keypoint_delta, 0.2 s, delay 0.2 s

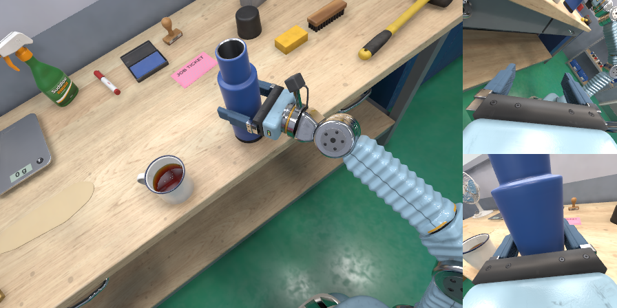R -81 472 402, -85 0 52, 52 0 85, 78. L -300 638 -87, 39 36 85, 88 -43 -22, 94. Camera 1487, -16 86 49, 98 18 0

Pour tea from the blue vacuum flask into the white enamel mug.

R500500500492500487508499514 L500500500500500500500500500
